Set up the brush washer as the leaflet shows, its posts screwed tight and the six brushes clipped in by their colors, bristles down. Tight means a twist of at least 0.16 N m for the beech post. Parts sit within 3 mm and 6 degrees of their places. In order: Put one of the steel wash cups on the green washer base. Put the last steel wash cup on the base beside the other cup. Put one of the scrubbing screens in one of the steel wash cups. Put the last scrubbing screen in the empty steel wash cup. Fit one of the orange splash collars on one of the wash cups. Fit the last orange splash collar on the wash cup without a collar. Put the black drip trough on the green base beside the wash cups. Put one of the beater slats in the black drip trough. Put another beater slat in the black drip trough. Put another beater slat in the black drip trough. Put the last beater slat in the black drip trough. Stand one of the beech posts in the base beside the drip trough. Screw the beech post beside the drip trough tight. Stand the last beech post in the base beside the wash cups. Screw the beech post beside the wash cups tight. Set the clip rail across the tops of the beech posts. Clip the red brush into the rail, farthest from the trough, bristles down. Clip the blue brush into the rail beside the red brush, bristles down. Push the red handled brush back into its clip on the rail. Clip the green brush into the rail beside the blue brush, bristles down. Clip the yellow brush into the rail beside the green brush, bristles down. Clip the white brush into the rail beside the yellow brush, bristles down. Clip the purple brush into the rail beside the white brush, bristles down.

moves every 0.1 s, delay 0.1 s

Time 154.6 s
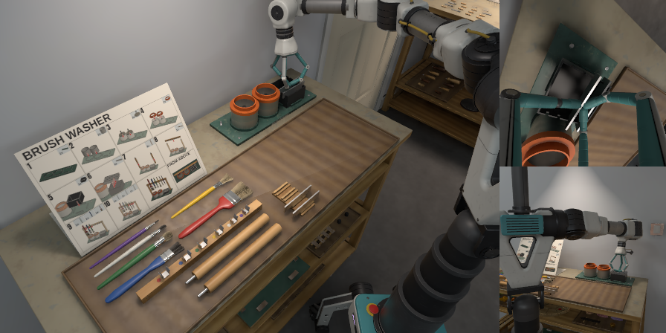C546 R538701541516596477568472432001t500492666i505504666m496504667e606612515

hold
R501498499
hold
hold
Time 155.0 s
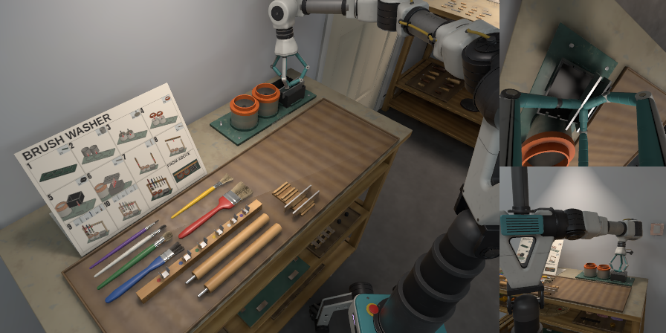C546 R538701541516596477568472432001t500492666i505504666m496504667e606612515

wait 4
R502498499
hold
hold
R501499499
R501500498
hold
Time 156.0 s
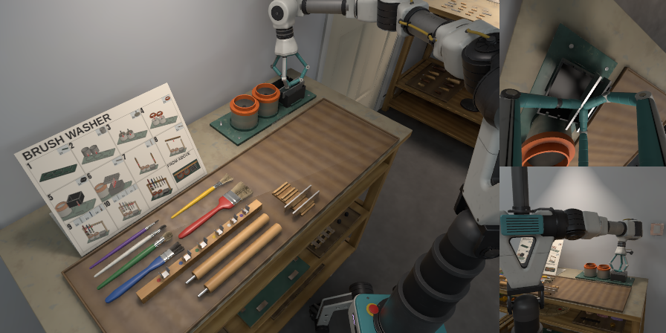C546 R538701541516596477568472432001t500492666i505504666m496504667e606612515

hold
hold
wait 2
R501499499
hold
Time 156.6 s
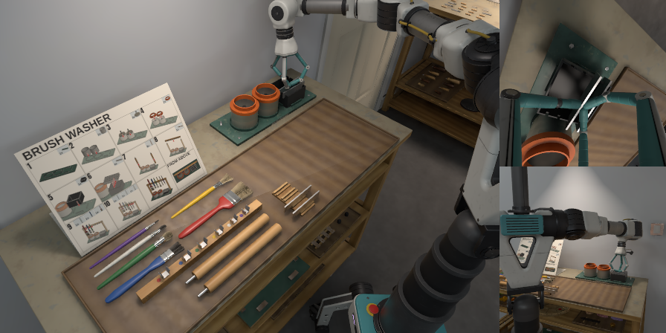C546 R538701541516596477568472432001t500492666i505504666m496504666e606612515

R501499500
R502500500
hold
R502501499
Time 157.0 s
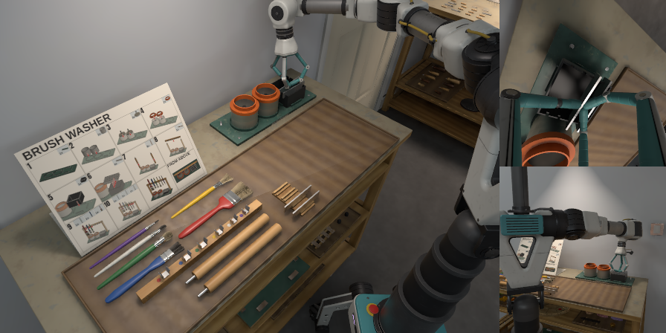C546 R538701541516596477568472432001t500492666i505504666m496504666e606612515

hold
hold
Rt500503499i497497498m504496498
Rt500501500i499500500m501500500
